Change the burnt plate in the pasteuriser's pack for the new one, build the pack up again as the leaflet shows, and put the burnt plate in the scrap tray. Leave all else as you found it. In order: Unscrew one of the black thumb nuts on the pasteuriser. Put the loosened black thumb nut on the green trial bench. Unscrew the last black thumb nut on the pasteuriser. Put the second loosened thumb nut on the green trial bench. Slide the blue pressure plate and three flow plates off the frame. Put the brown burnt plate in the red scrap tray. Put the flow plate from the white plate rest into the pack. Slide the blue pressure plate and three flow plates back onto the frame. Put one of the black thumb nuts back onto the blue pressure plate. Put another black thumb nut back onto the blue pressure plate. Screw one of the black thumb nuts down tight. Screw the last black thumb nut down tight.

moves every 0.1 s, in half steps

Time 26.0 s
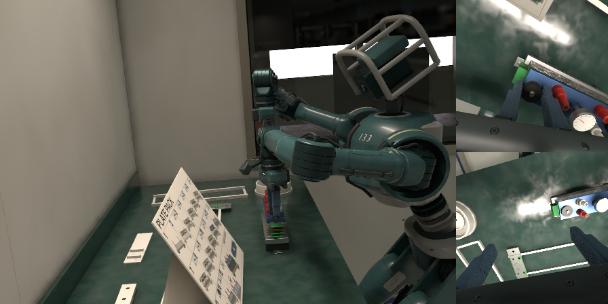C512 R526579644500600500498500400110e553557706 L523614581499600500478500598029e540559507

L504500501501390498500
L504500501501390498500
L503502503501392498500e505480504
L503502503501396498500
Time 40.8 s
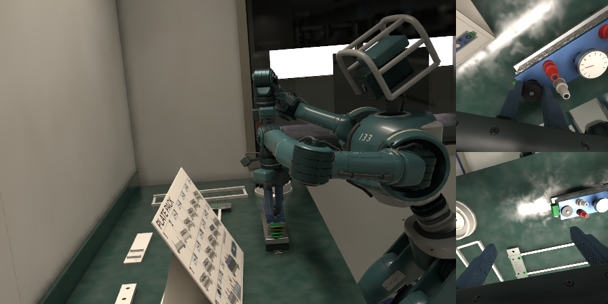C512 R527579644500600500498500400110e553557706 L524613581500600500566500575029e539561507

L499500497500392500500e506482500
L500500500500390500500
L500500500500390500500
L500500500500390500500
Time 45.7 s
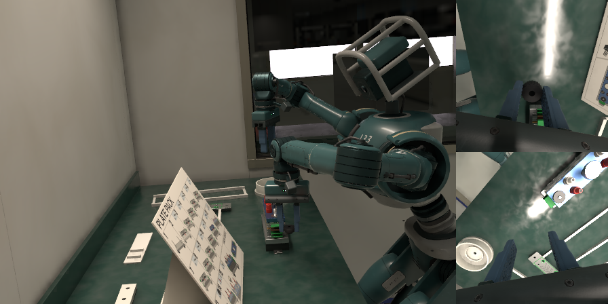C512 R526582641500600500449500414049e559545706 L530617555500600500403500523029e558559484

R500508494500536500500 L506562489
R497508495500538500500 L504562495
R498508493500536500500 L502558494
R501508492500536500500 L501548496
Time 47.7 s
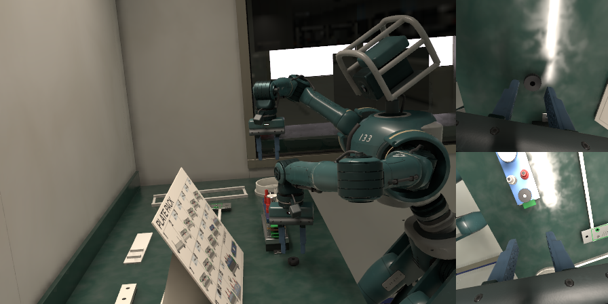C512 R526588635500600500401500517042e560540702 L532630552500600500403500523035e558564482

R498508493500538500500 L518452508
R500506494500536500500 L522450509
R500506494500536500500 L522450511
R502508494500536500500e506488494 L521448513
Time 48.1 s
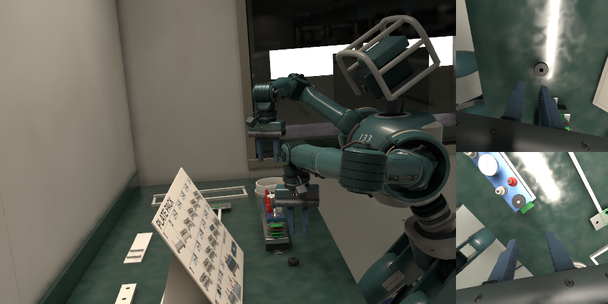C512 R526590634500600500410500544042e559538701 L537619554499600500403499522022e560560482

R502508494500536500500 L524450516e501470509
R500506494500536500500 L532460525
R498506493500536500500 L540470534498502499500
R498508493500536500500 L546474540500504500500
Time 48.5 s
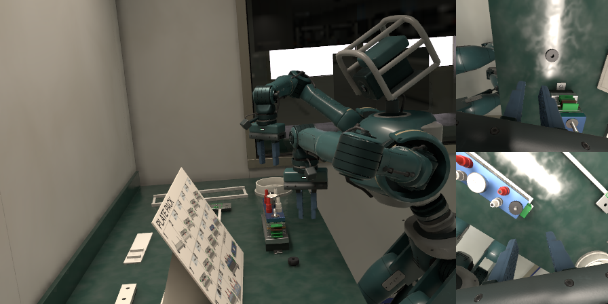C512 R526592632500600500426500567042e560536699 L544610560499600499403500524022e558553486

R500508494499536502500 L547472543501504498500
R500508494499538502500 L545470542501504498500
R497506495500538500500 L543472537
R499506496500536500500 L525484521
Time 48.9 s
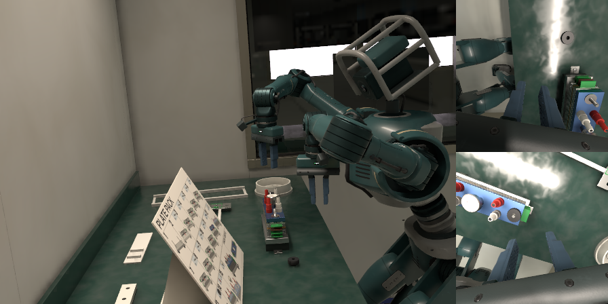C512 R526593631500600500448499586042e560535698 L554604569499600500403500526022e555546493

R500506494500536500500 L508496507
R498506493500536500500
R498506493500536500500e504488489
R500506494498536499500
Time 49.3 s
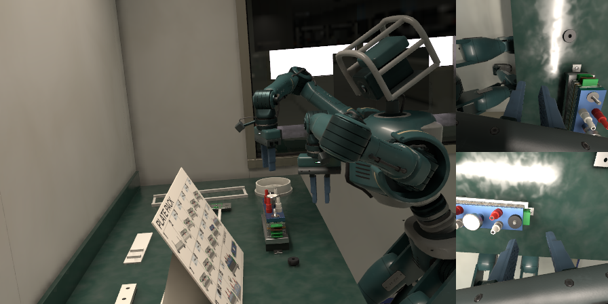C512 R526595629500600500474500597042e560533696 L554604569500600500403500526022e554546494

R500506494500536500500
R498506493500536500500
R498508493500536500500
R500508494500536500500
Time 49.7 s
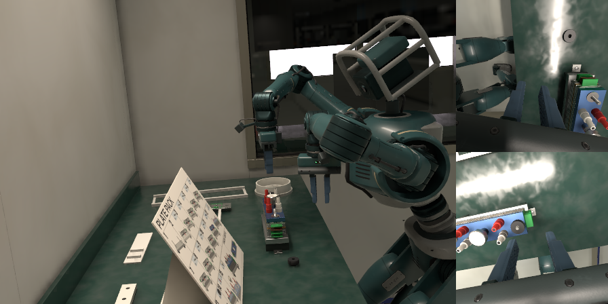C512 R525596628500600500502500600042e560531694 L554604569500600500403500526022e554546494

R500508494500538500500
R500506494500538500500
R500506494500536500500e506484487
R498506493500536500500
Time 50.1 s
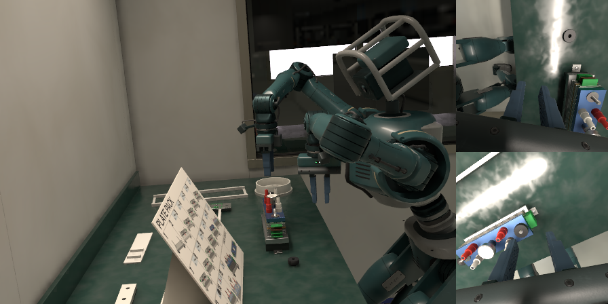C512 R525598626500600500531500595042e561528691 L554604569500600500403500526022e554546494

R499506491500536500500
R499506491500536500500
R500506494500536500500
R500508494500536500500
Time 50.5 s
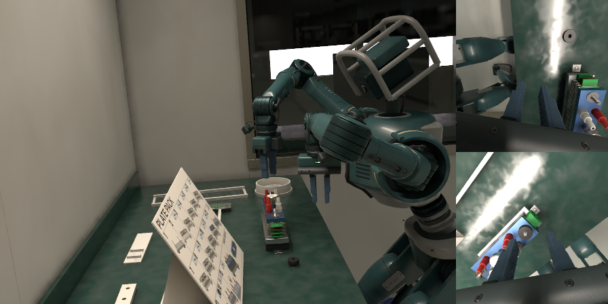C512 R525599625500600500556500583042e561526688 L554604569500600500403500526022e554546494

R500508494500536500500
R500506494500538500500
R500506494500536500500
R500506494500536500500
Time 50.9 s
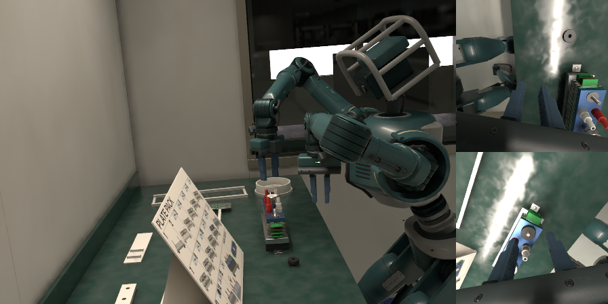C512 R525601623500600500577500564042e562524685 L554604569500600500403500526022e554546494

R500508494500536500500
R500508494500536500500
R500508494500536500500
R498506493500536500500
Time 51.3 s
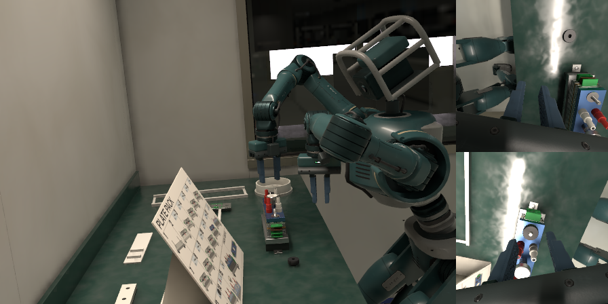C512 R525602622500600500592500539042e562522682 L554604569500600500403500526022e554546494

R500506494500536500500e509486480
R500506494500538500500 Le504494501
R498506493500534500500
R497504495500520500500
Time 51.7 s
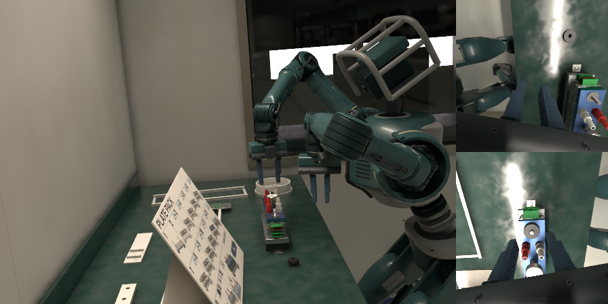C512 R524604620500600500599500514042e563519678 L554604569500600500403500526022e555545494

R501502498500506500500
hold
R500500500
R500502500500500500503
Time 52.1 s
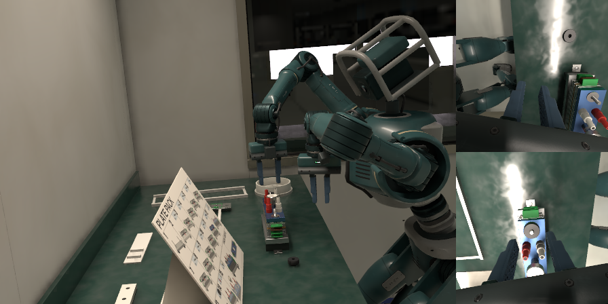C512 R524604620500600500599500513043e563519677 L554604569500600500403500526022e555545494

R500518500
R502534501500500500494
R502540501
R500540500
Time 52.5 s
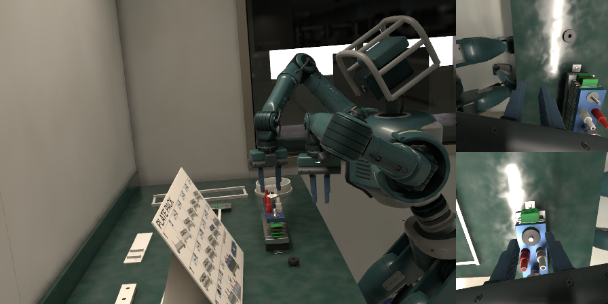C512 R525610620500600500599499513039e561521676 L554604569500600500403500526022e555545494

R500532500
R500522500
R500512500
hold
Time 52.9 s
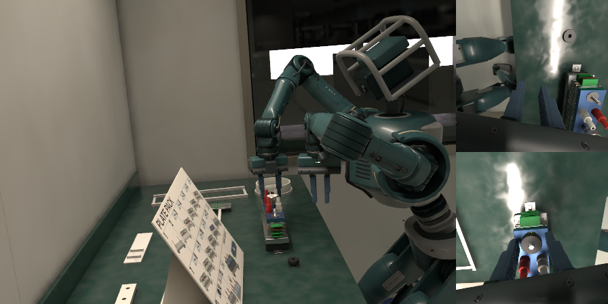C512 R524615620500600500599500513039e559522675 L554604569500600500403500526022e555545494

hold
R500500500500500500460
hold
hold
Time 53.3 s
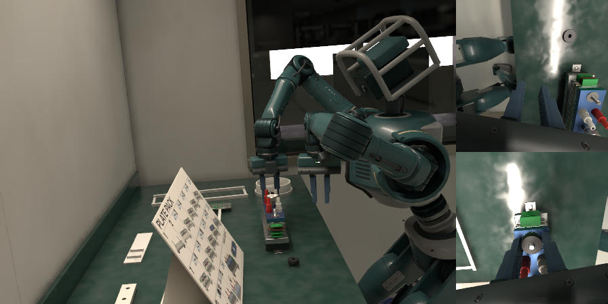C512 R524615620500600500599500513029e559522675 L554604569500600500403500526022e555545494

hold
hold
hold
R502500501500492500500
R500500500500484500500
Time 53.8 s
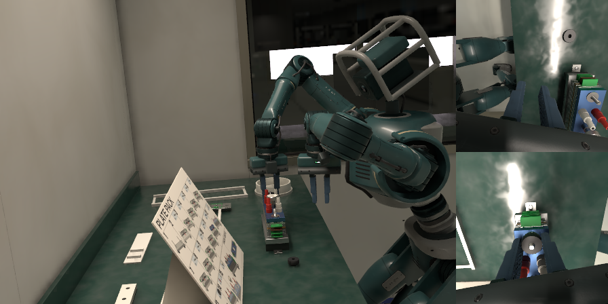C512 R524615620500600500599500517028e559522675 L554604569500600500403500526022e555545494

R502500501500480500500
R503500499500480500500
R502500501500474500500
R502500501500462500500
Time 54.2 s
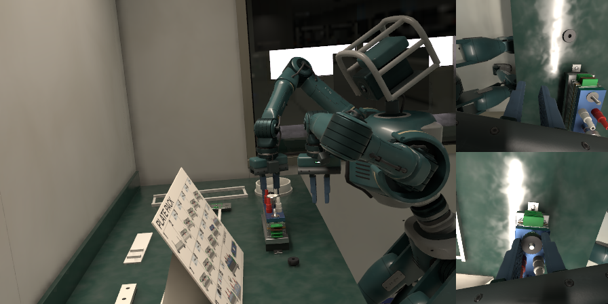C512 R524615620500600500594500535028e558524677 L554604569500600500403500526022e555545494

R502500501500432500500
R502500501500406500500
R500500500500398500500
R500500500500394500500
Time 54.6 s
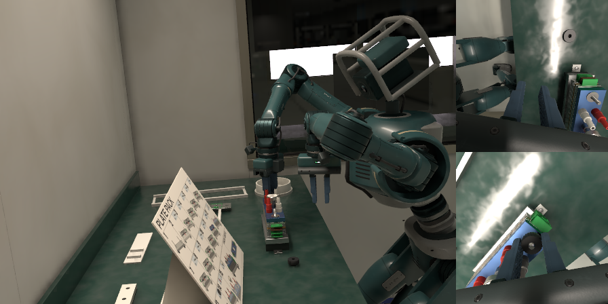C512 R525615620500600500551500586028e555529682 L554604569500600500403500526022e555545494

R500500500500392500500
R500500500500394500500e486528517
R500500500500396500500
R500500500500394500500
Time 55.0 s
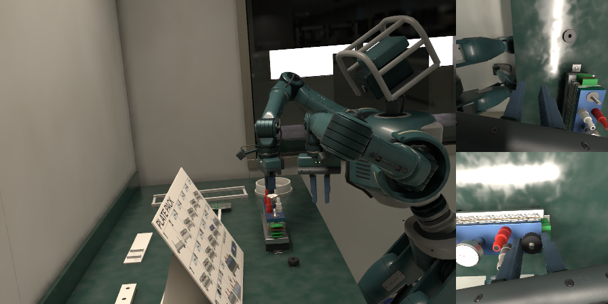C512 R525615621500600500472500596028e552536687 L554604569500600500403500526022e555545494

R501500498500394500500e488526511
R499500497500396500500
R499500497500394500500 L500500500
R501500498500392500500e491522508
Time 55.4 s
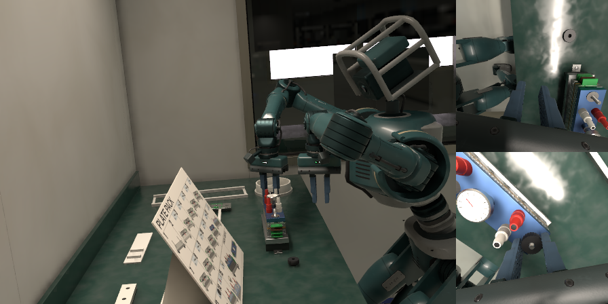C512 R525615621500600500412500547028e549542690 L554604569500600500403500526022e555545494

R501500498500394500500
R501502498500394500500
R501502498500394500500e492520504
R501502498500396500500
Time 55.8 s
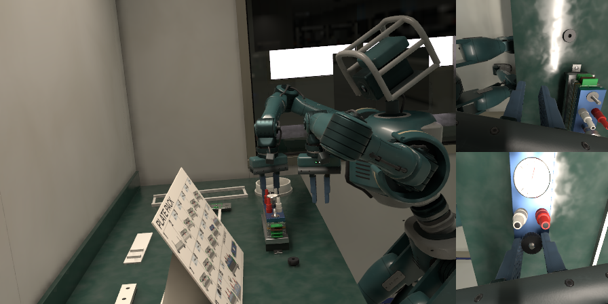C512 R524615621500600500403500477028e547547691 L554604569500600500403500526022e555545494

R501502498500396500500
R501502498500396500500
R501502498500394500500e493516502
R503502499500394500500
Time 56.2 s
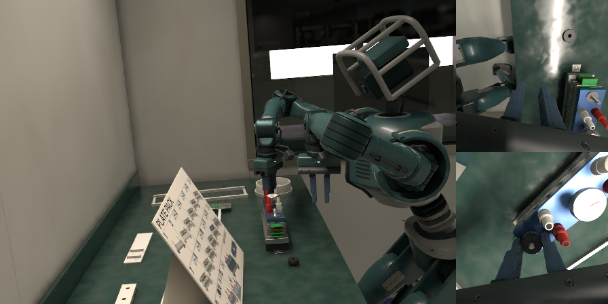C512 R524615621500600500457500410028e546551692 L554604569500600500403500526022e555545494

R503502499500394500500
R503502499500394500500e495516503
R503502499500394500500
R503502499500396500500
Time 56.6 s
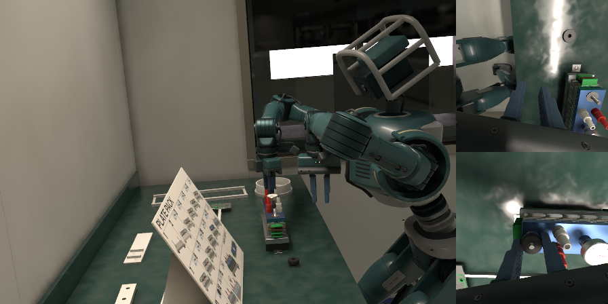C512 R524615621500600500535500406028e545555693 L554604569500600500403500526022e555545494

R502502501500394500500
R502502501500398500500e497512501
R502502501500422500500
R502502501500452500500
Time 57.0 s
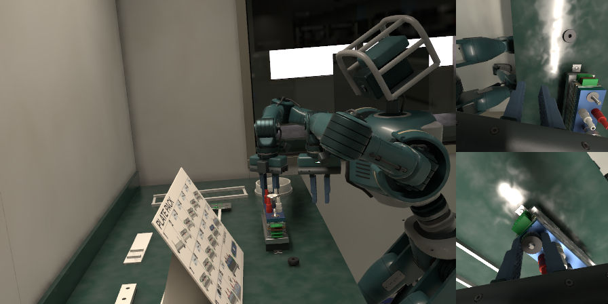C512 R524615620500600500585500447028e544558693 L554604569500600500403500526022e555545494

R502502501500478500500
R501502503500492500500
hold
hold
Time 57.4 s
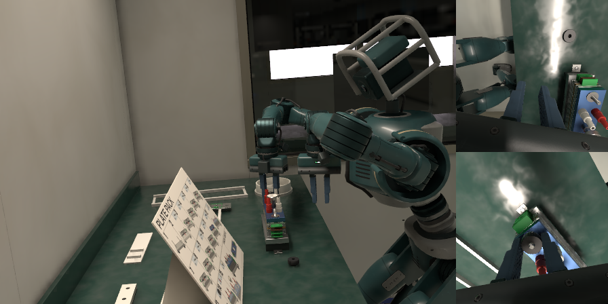C512 R524615620500600500588500453028e544559693 L554604569500600500403500526022e555545494

R501502503500502500515
R501502503500502500510
hold
hold
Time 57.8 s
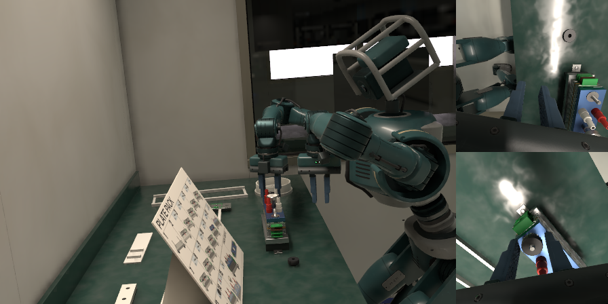C512 R524615621500600500588500453038e544559694 L554604569500600500403500526022e555545494

R499496497500502500500
R501484498500516500500
R501472498500534500500
R500478500500566500500e506476496
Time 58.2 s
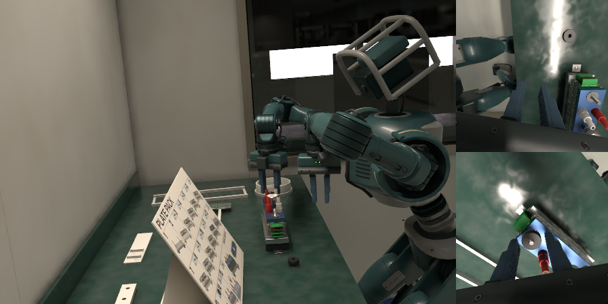C512 R524611620500600500577500436038e544557693 L554604569500600500403500526022e555545494

R500490500500594500500
R500498500500606500500
R500500500501608498500e506480496
R500500500500608500500
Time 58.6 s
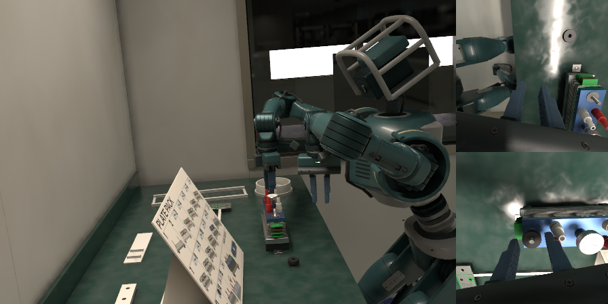C512 R524611621500600500508500400038e546553693 L554604569500600500403500526022e555545494

R500500500500610500500
R500502500500608500500e508478496
R500500500500608500500
R500498500500608500500
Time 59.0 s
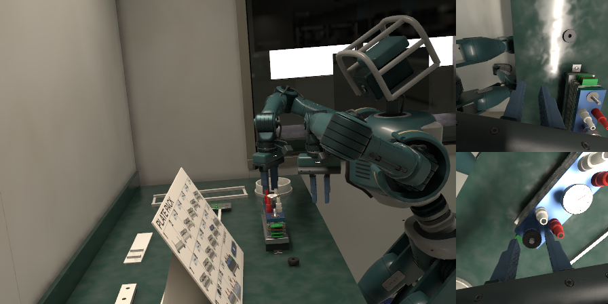C512 R524611621500600500432500426038e547548692 L554604569500600500403500526022e555545494

R499498502500608500500e510476495
R500500500500610500500
R501500498500608500500
R500500500500608500500e511474493
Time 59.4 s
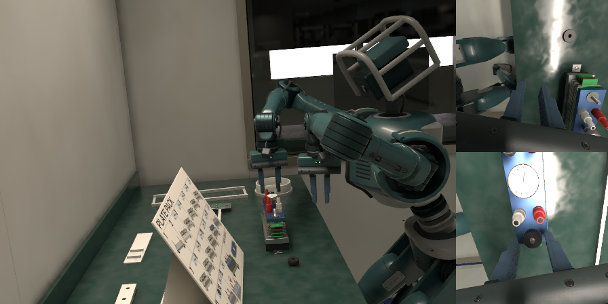C512 R525611621500600500400500501038e549543690 L554604569500600500403500526022e555545494

R500500500500608500500
R500500500499606502500
R500500500500608500500e514472488
R500500500500608500500
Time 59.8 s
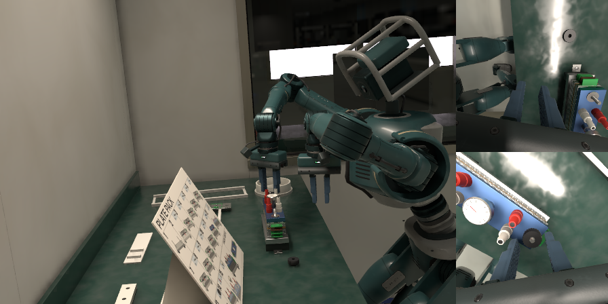C512 R525611621500600500425500567038e552537688 L554604569500600500403500526022e555545494

R498500499500608500500
R500500500500606500500
R500500500500608500500e515464480
R501500498500610500500
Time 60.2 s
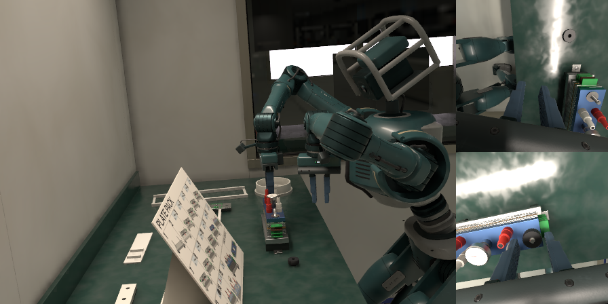C512 R525611620500600500509500600038e555531685 L554604569500600500403500526022e555545494

R498500499500608500500
R500500500500606500500
R500498500500606500500
R500498500500608500500e514482483
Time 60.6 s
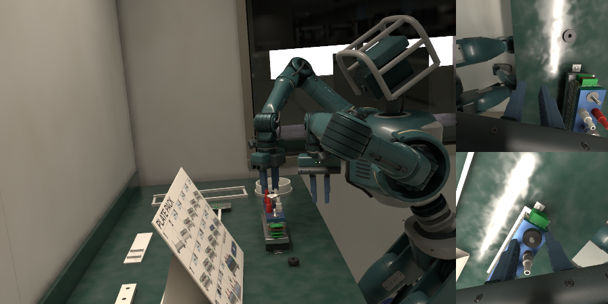C512 R524611620500600500572500569038e558524680 L554604569500600500403500526022e555545494

R500502500500604500500
R502516501500578500500
R504526499500548500500
R504522501500522500500
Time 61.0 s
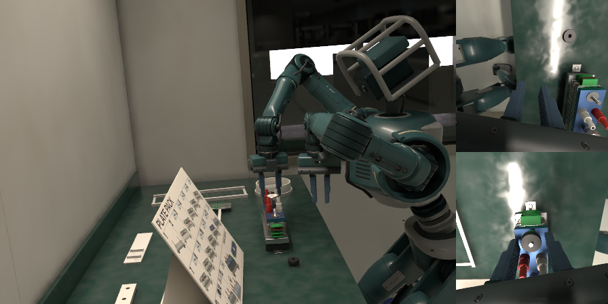C512 R525615620500600500599500514038e560521675 L554604569500600500403500526022e555545494

R501510503
hold
hold
R500500500500500500462
hold
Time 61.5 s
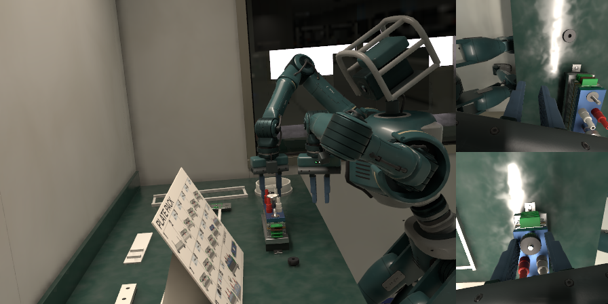C512 R525615620500600500599500513034e560521675 L554604569500600500403500526022e555545494

hold
hold
R504500499501496498500
R502500501501484498500
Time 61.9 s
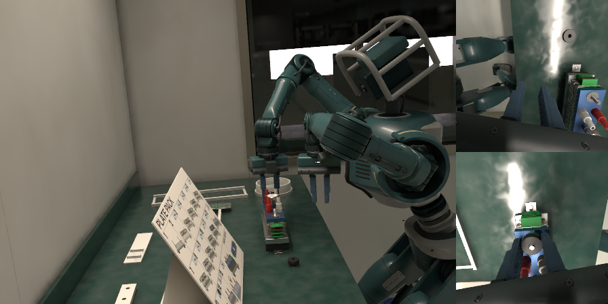C512 R524615620500600500599500514028e560521675 L554604569500600500403500526022e555545494

R502500501501466498500
R503500499501434498500e476536534
R503500499501406498500
R503500499501392498500
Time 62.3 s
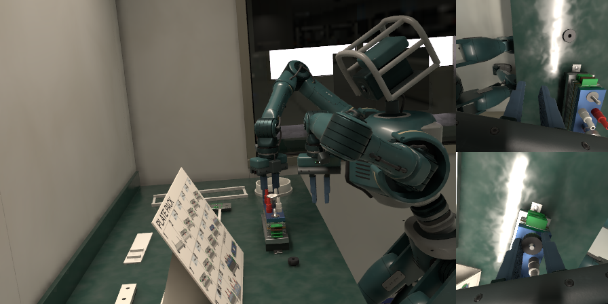C512 R524615620500600500582500558028e556527681 L554604569500600500403500526022e555545494

R503500499501392498500
R503500499500392500500
R501500498500392500500
R501500498500390500500
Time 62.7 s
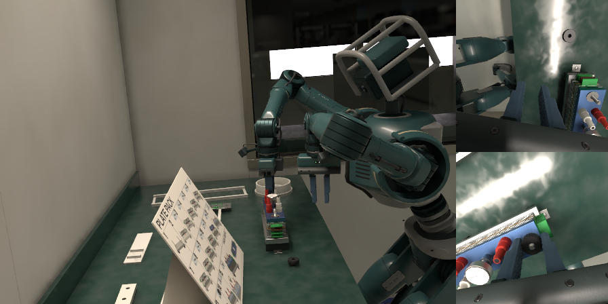C512 R525615620500600500513500599028e552535686 L554604569500600500403500526022e555545494

R501500498500392500500
R501500498500392500500e489524509
R501500498500392500500
R501500498500390500500
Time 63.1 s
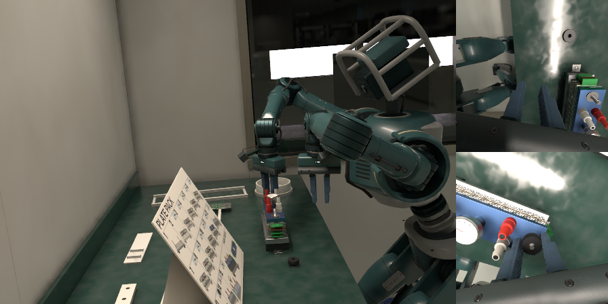C512 R525615621500600500436500577028e549541689 L554604569500600500403500526022e555545494

R501500498500390500500
R501500498500392500500e492520504
R501500498500394500500
R501500498500392500500
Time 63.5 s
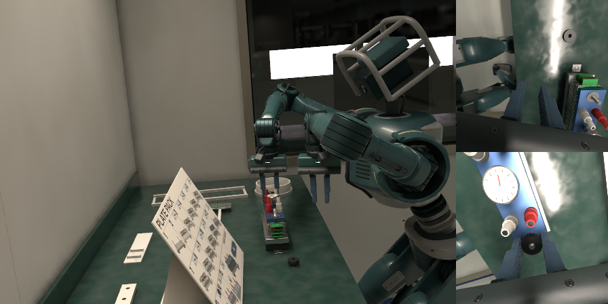C512 R525615621500600500401500514028e547547691 L554604569500600500403500526022e555545494

R501500498500392500500e492518504
R501500498499392502500
R501502498499392502500
R501502498500392500500
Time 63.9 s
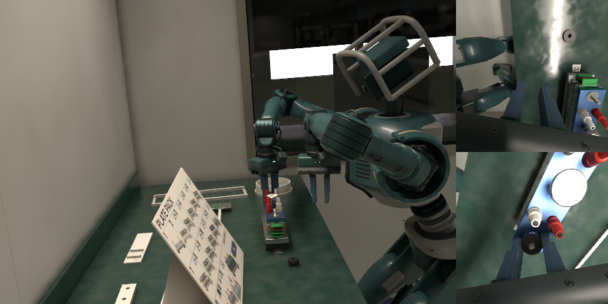C512 R524615621500600500429500430028e546551692 L554604569500600500403500526022e555545494

R503502499500392500500e495516503
R503502499500394500500
R503500499500390500500
R503500499498392499500e497516503
